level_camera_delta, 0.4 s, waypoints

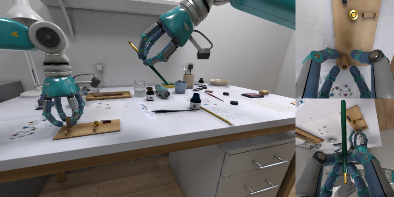R -4 -7 330, -71 68 21, -66 -52 -55, 13, tips 0 -12 122, 12 0 122, 0 14 122, -13 0 123. L -234 163 322, 0 100 0, 86 0 -51, 32, tips 0 23 123, 22 0 123, 0 -22 123, -22 0 123. Base. Head 6 17. Camera 945, 0 29 96, 100 0 0

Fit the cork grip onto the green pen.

R500500500500500500488t500508496i486502492m498485492r516502491 L500500500500500500497t500497500i497500500m500503500r503500500 B500500500 E500500
